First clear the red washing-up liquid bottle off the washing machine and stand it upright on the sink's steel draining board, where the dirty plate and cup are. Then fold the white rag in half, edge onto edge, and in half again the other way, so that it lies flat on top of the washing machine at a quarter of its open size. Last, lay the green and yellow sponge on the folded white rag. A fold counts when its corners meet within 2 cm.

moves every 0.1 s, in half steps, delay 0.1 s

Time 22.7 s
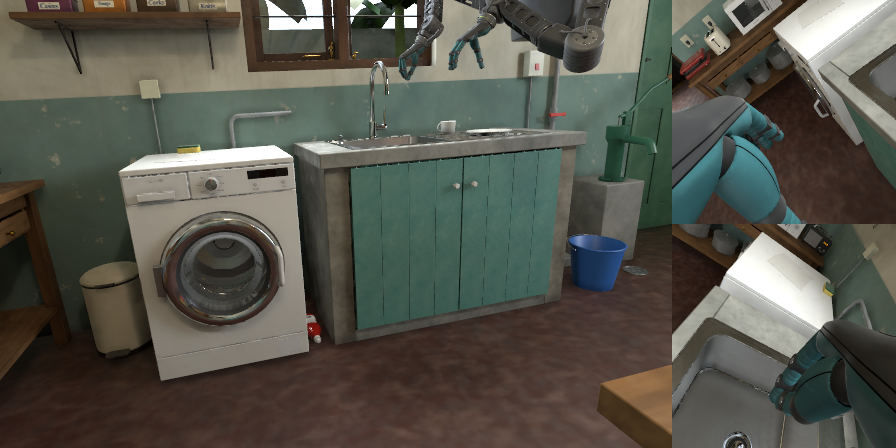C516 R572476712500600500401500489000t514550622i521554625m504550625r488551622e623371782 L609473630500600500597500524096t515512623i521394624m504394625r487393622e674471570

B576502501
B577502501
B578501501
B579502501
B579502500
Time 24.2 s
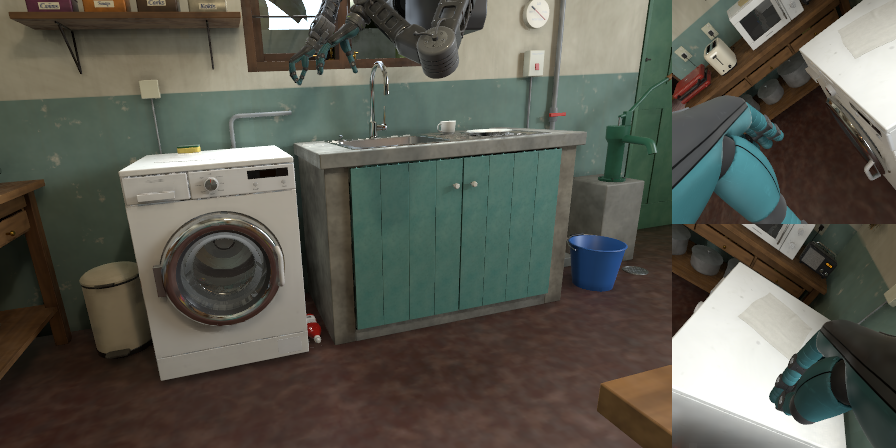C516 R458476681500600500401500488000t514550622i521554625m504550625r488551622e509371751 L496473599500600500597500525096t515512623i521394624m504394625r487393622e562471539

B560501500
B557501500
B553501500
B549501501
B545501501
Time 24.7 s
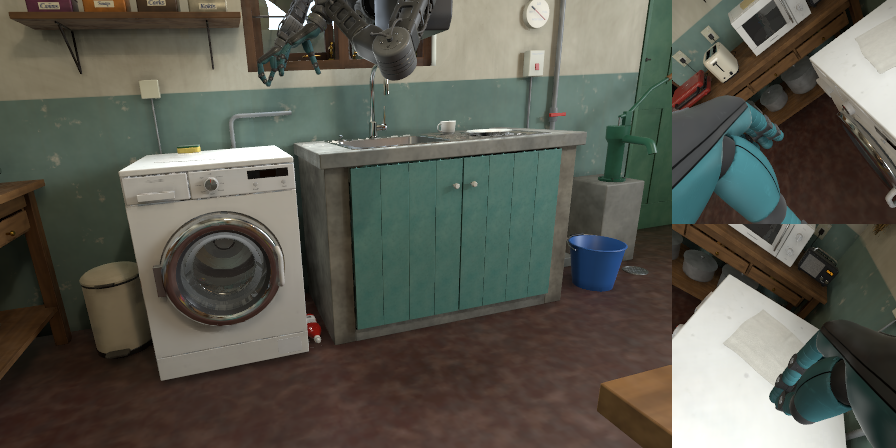C516 R431476673500600500401500488000t514550622i521554625m504550625r488551622e481371743 L468473592500600500597500525096t515512623i521394624m504394625r487393622e535471531

B540500501
B536500500
B531501500
B527501500
B521500500
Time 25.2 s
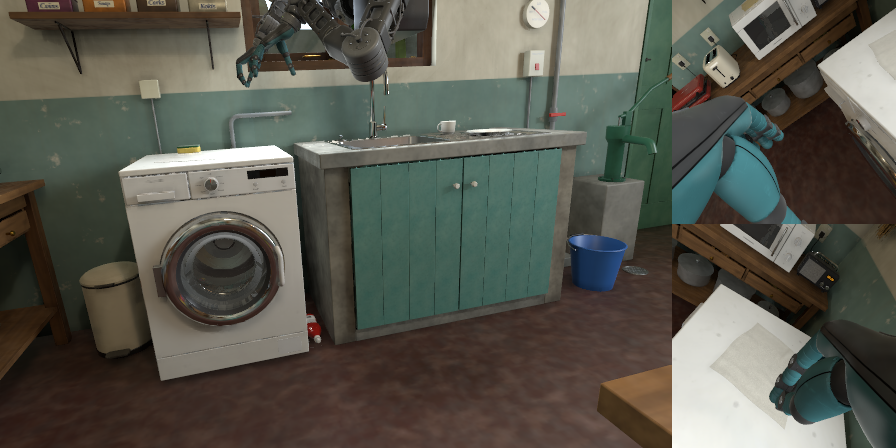C516 R413476668500600500401500488000t514550622i521554625m504550625r488551622e463371738 L451473586500600500597500525096t515512623i521394624m504394625r487393622e517471526

B516500500
B511500500
B506500500
hold
hold
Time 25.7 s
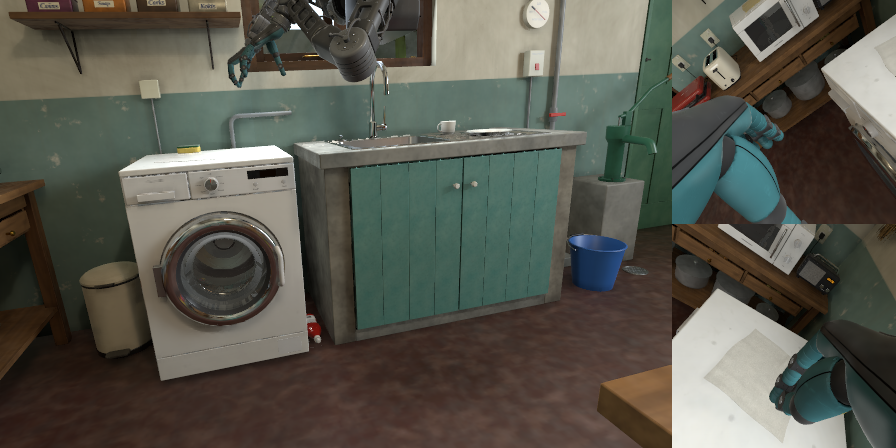C516 R408476667500600500401500488000t514550622i521554625m504550625r488551622e458371737 L446473585500600500597500525096t515512623i521394624m504394625r487393622e512471525

hold
hold
E498500
E483507
E455520
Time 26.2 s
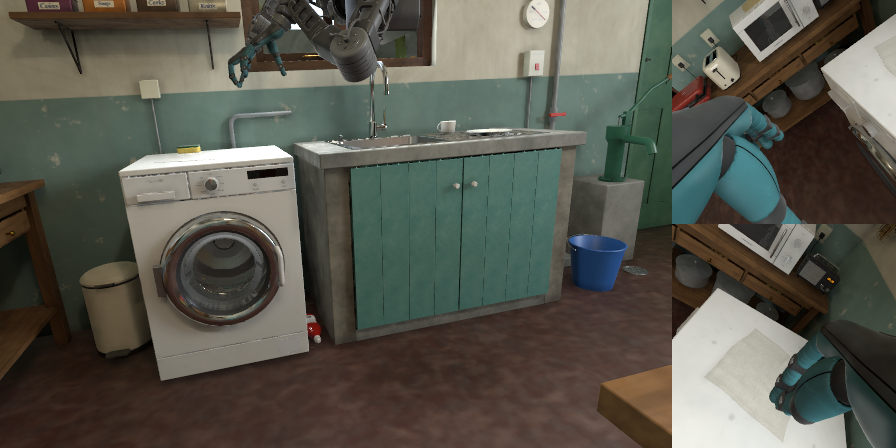C516 R409476667500600500401500488000t514550622i521554625m504550625r488551622e458371737 L446473585500600500597500525096t515512623i521394624m504394625r487393622e513471525

E420535
E388549
E368558
E363560
E375556
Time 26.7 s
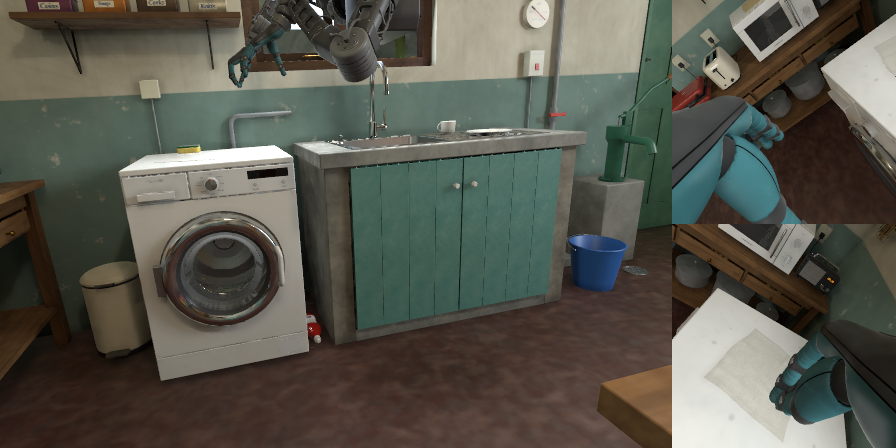C516 R409476667500600500401500488000t514550622i521554625m504550625r488551622e458371737 L446473585500600500597500525096t515512623i521394624m504394625r487393622e513471525

E401544
E437528
hold
hold
hold
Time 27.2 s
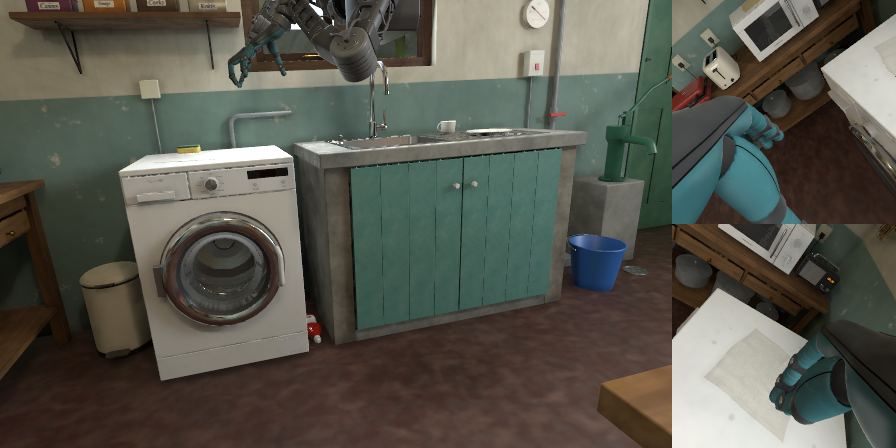C516 R409476667500600500401500488000t514550622i521554625m504550625r488551622e458371737 L446473585500600500597500525096t515512623i521394624m504394625r487393622e513471525

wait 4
E508499
E524497
E546494
E571490
E595486
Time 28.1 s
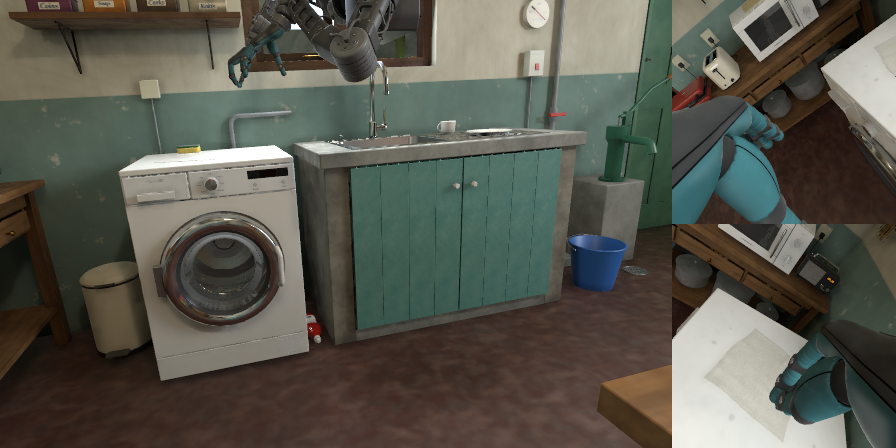C516 R409476667500600500401500488000t514550622i521554625m504550625r488551622e458371737 L446473585500600500597500525096t515512623i521394624m504394625r487393622e513471525

E618483
E638480
E656478
E670476
E681474
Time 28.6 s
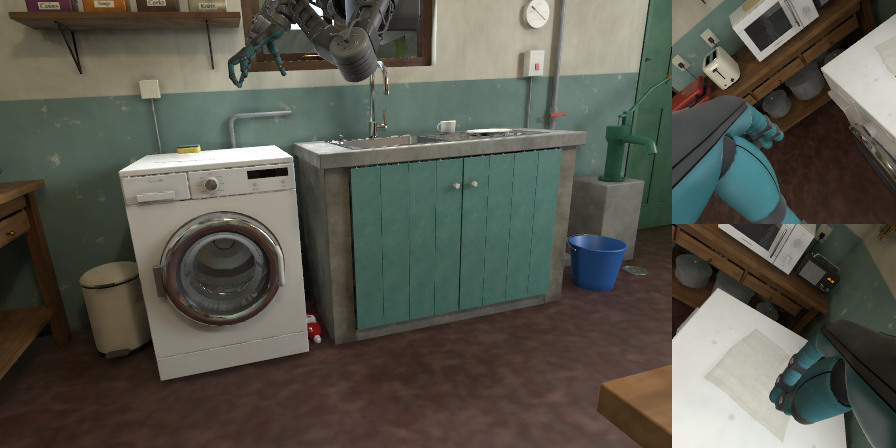C516 R409476667500600500401500488000t514550622i521554625m504550625r488551622e458371737 L446473585500600500597500525096t515512623i521394624m504394625r487393622e513471525

E687473
E690472
E688473
E683474
E674475
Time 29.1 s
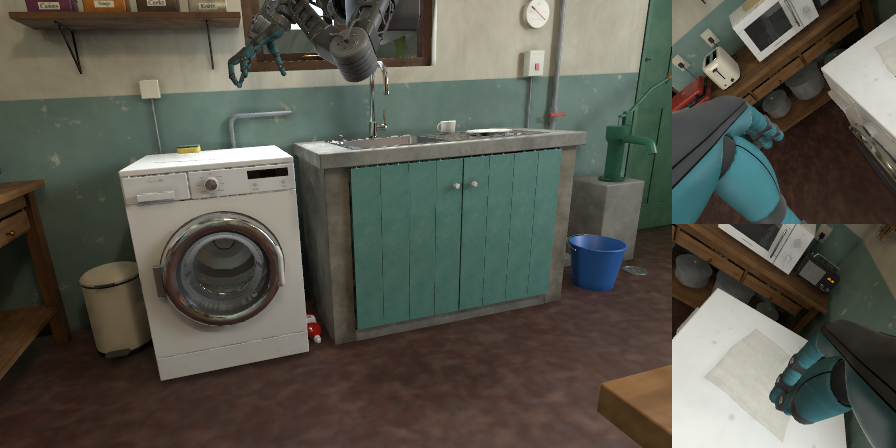C516 R409476667500600500401500488000t514550622i521554625m504550625r488551622e458371737 L446473585500600500597500525096t515512623i521394624m504394625r487393622e513471525

E662477
E646479
E627482
E604485
E580488
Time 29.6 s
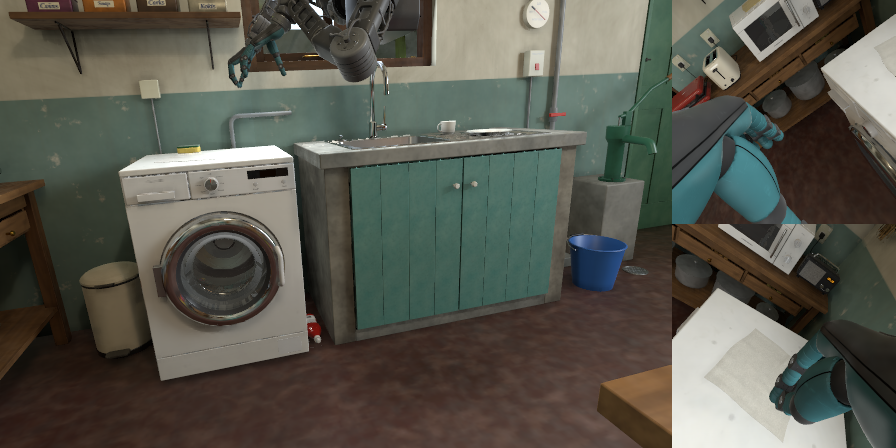C516 R409476667500600500401500488000t514550622i521554625m504550625r488551622e458371737 L446473585500600500597500525096t515512623i521394624m504394625r487393622e513471525

E554492
hold
hold
hold
hold
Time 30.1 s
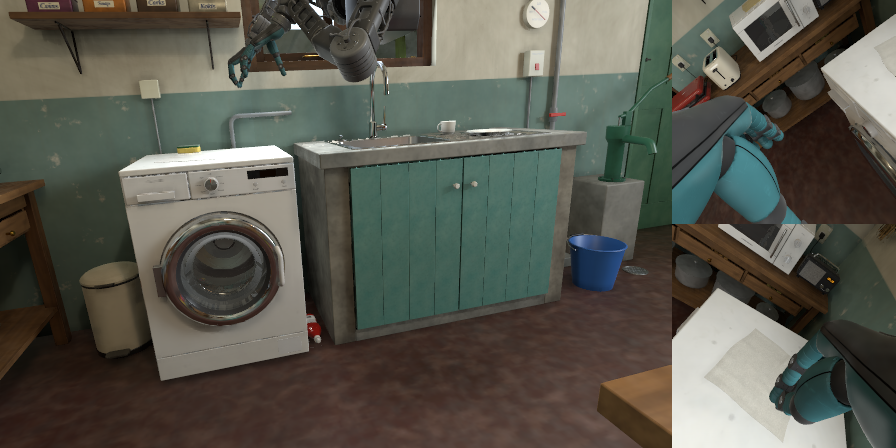C516 R409476667500600500401500488000t514550622i521554625m504550625r488551622e458371737 L446473585500600500597500525096t515512623i521394624m504394625r487393622e513471525

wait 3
B500500501
B500500505
B500500511
B500500519
B500500526
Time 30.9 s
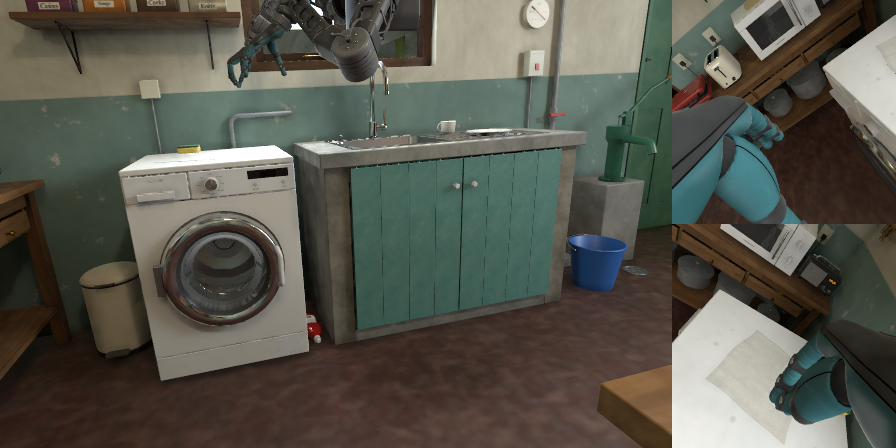C516 R408476664500600500401500486000t514550622i521554625m504550625r488551622e455371735 L447473584500600500596500527096t515512623i521394624m504394625r487393622e516471524

B500500533
B500500539
B500500546
B500500552
B500500558
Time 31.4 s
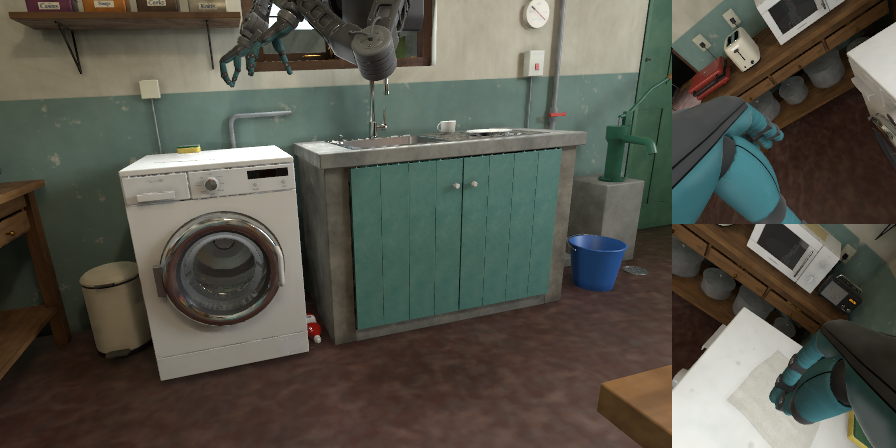C516 R405476647500600500404500473000t514550622i521554625m504550625r488551622e441371721 L454473572500600500592500540096t515512623i521394624m504394625r487393622e532471523

B500500563
B500500568
B500500572
B500500576
B500500579
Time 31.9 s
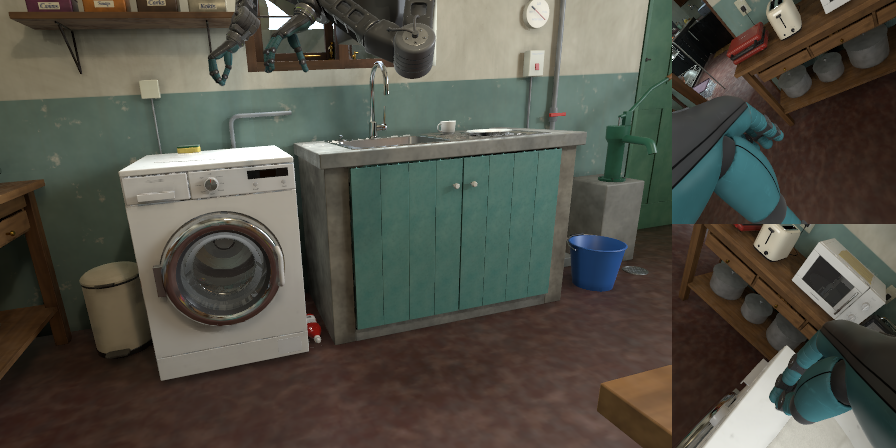C516 R405476615500600500413500451000t514550622i521554625m504550625r488551622e422370695 L471473554500600500580500560096t515512623i521394624m504394625r487393622e559471525

B500500583
B500500585
B500500587
B500500588
B500500590
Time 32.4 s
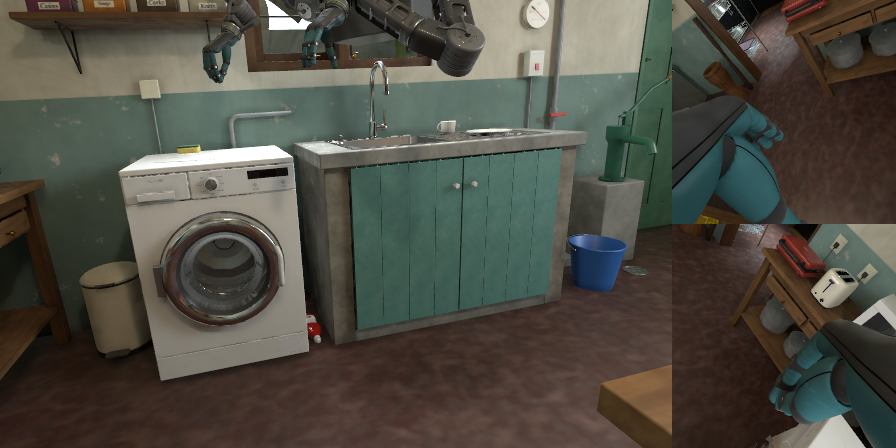C516 R416476576499600500432500427000t514550622i521554625m504550625r488551622e408370657 L497473538500600500558500581096t515512623i521394624m504394625r487393622e590471536

B500500590
B500500589
B500500587
B500500586
B500500584
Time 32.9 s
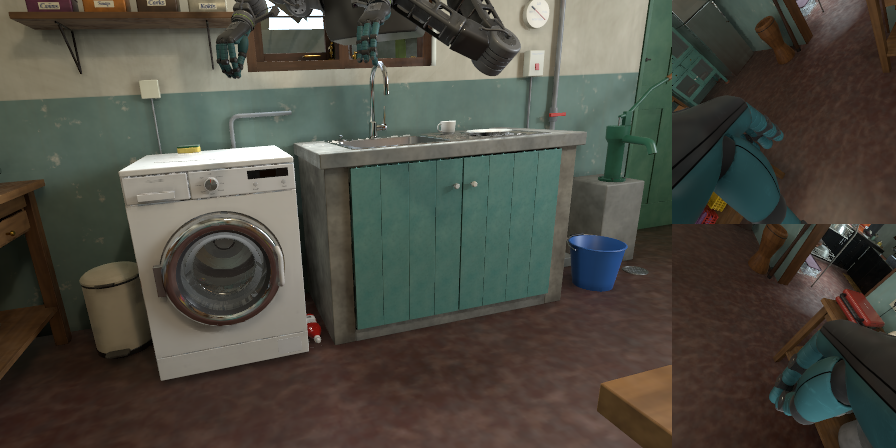C516 R439476541499600500458500409000t514550622i521554625m504550625r488551622e406370616 L529473530500600500529500596096t515512623i521394624m504394625r487393622e617471558

B500500582
B500500578
B500500575
B500500570
B500500566
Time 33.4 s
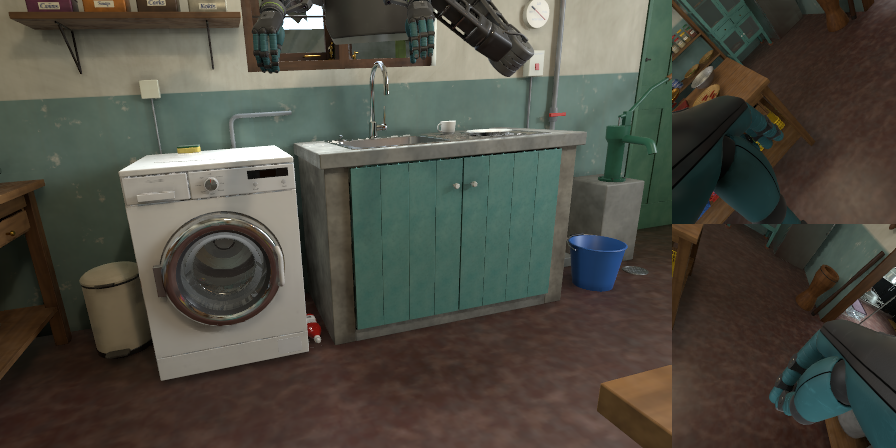C516 R469476517499600500486500401000t514550622i521554625m504550625r488551622e416370580 L558473532500600500501500600096t515512623i521394624m504394625r487393622e634471583

B500500560
B500500555
B500500549
B500500543
B500500536
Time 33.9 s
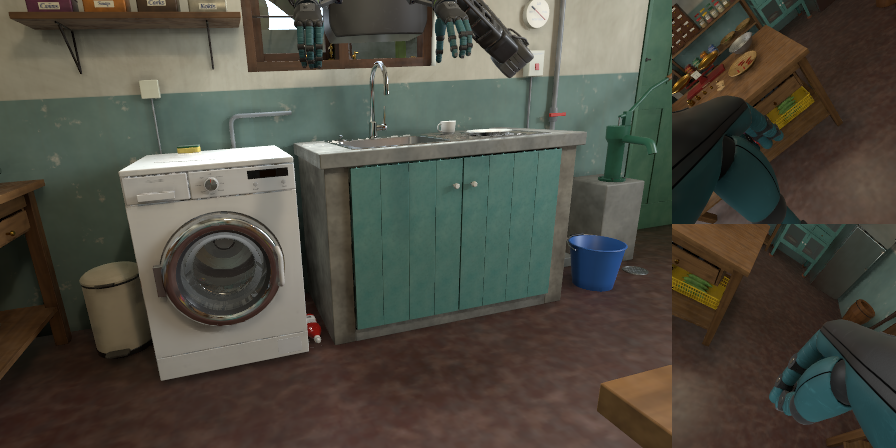C516 R493476506499600500506500400000t514550622i521554625m504550625r488551622e428370558 L577473538500600500481500598096t515512623i521394624m504394625r487393622e642471602

B500500530
B500500523
B500500516
B500500508
hold
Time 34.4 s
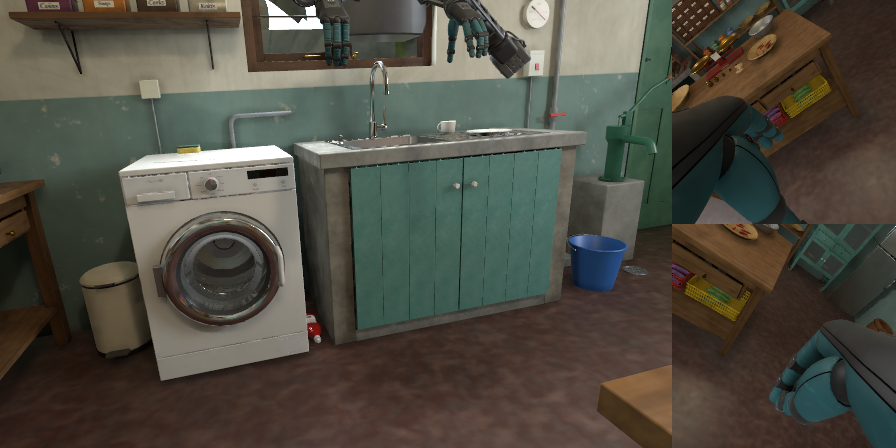C516 R505476502499600500515500401000t514550622i521554625m504550625r488551622e434371550 L585473542500600500473500596096t515512623i521394624m504394625r487393622e644471610

hold
hold
R500502500
R500508502502498498500
R500514504505496494500
R499522508507494493500
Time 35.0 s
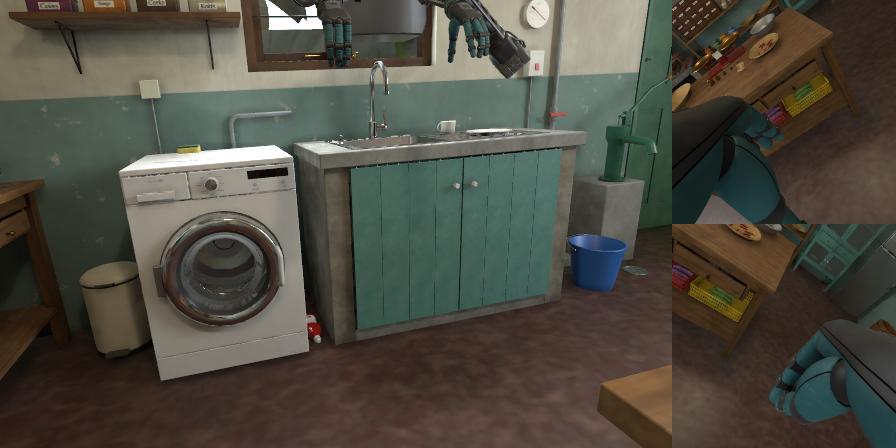C516 R505477503501600501516501401000t514550622i521554625m504550625r488551622e433372550 L585473542500600500473500596096t515512623i521394624m504394625r487393622e644471610

R499530510509490491500e490514499
R497538514511488487500
R496544520514488485500
R495550526516486482500e480528502
R492554533518482480500
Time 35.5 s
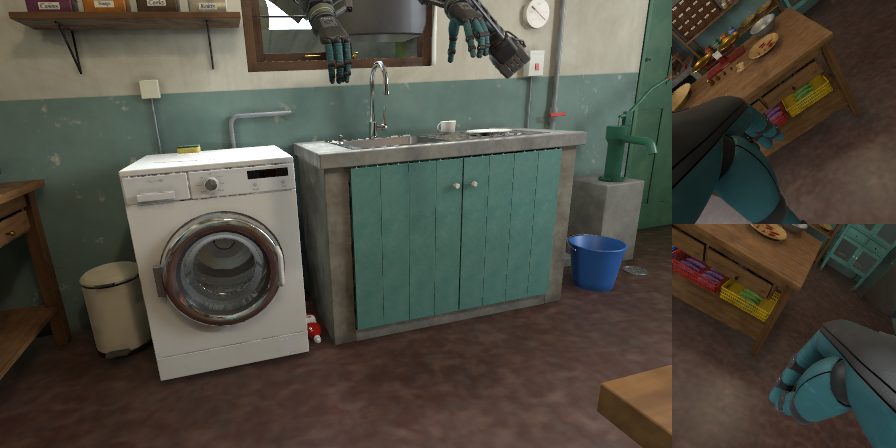C516 R505487508512598513527509404000t514550622i521554625m504550625r488551622e428378550 L585473542500600500473500596096t515512623i521394624m504394625r487393622e644471610

R490556539519482476500
R487558549519482474500
R484558559519480472500
R483554569520478468500
R479550580520478466500
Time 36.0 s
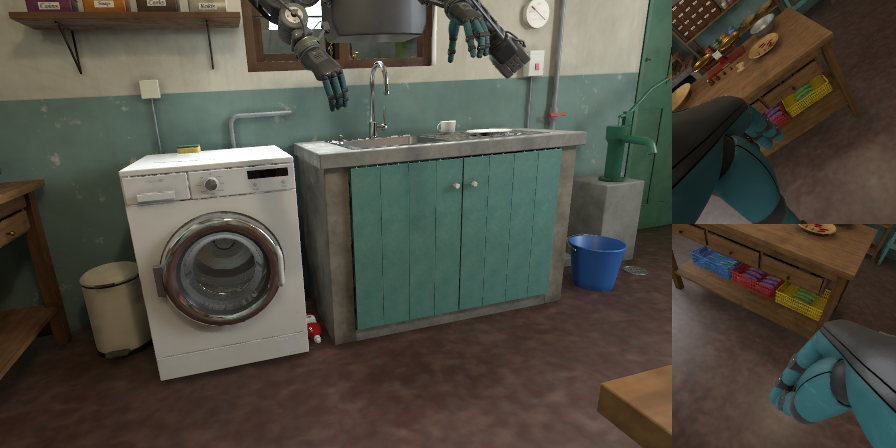C516 R502501522531589533547516413000t514550622i521554625m504550625r488551622e421388553 L585473542500600500473500596096t515512623i521394624m504394625r487393622e644471610

R474546592520480464500
R469540599520480462500e467548527
R466532609521482458500
R463522617521482456500
R461510623519484456500e472542533
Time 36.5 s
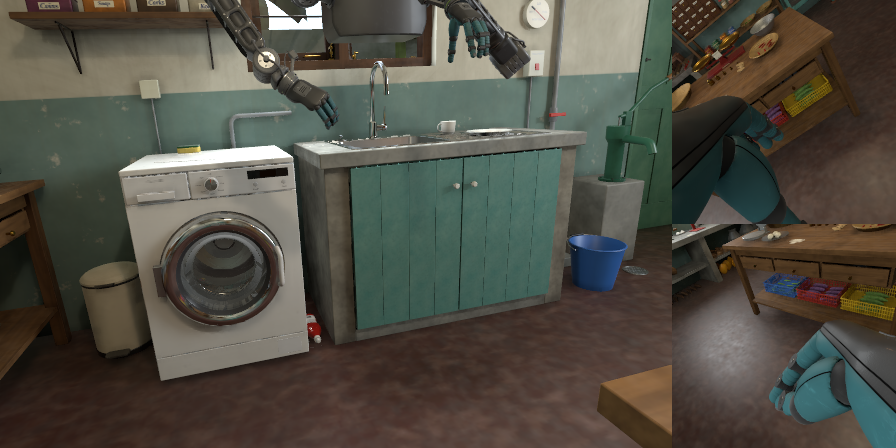C516 R495510549551567553565510425000t514550622i521554625m504550625r488551622e412401561 L585473542500600500473500596096t515512623i521394624m504394625r487393622e644471610

R454502626519488456500
R442496625519492458500
R422498622520496464500
R403500614521498472500
R390504605520500482500e484518533
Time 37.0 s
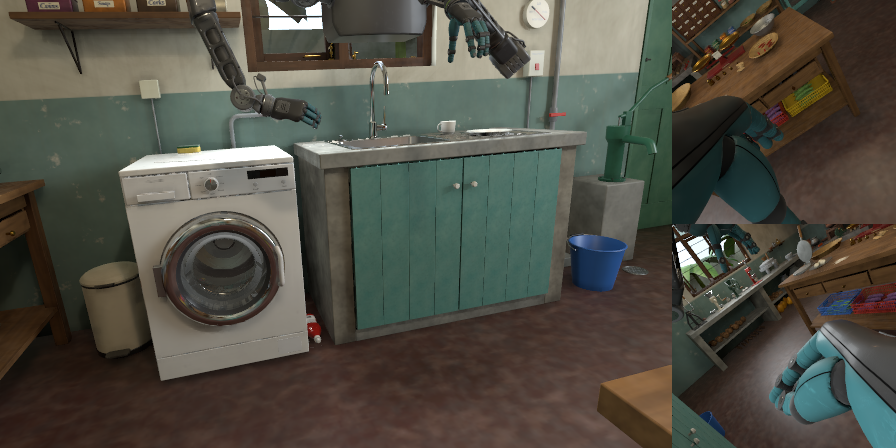C516 R478509581566537565571498429000t514550622i521554625m504550625r488551622e406409570 L585473542500600500473500596096t515512623i521394624m504394625r487393622e644471610

R391502595519500488500
R398496590519500492500
R406490584519500494500e489510527 Le500500498
R415484581519500494500
R426480574517498492500
